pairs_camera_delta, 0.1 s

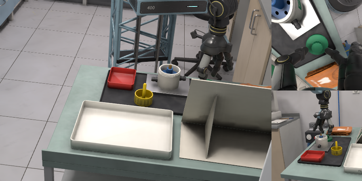R 278 -59 1713, -8 84 53, 63 -37 68, 52, tips 0 -39 175, 30 112 168, 0 37 178, -30 111 168. Camera 920, 8 -84 -54

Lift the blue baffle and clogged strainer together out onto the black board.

position x=-25 y=-26 z=-16 rotation rx=-0.3 ry=+3.4 rz=+2.2 grip=+1 thumb thumb_x=+0 thumb_y=+0 thumb_z=+0 index index_x=+0 index_y=+8 index_z=-6 middle middle_x=+0 middle_y=+0 middle_z=+0 ring ring_x=+0 ring_y=+12 ring_z=-9
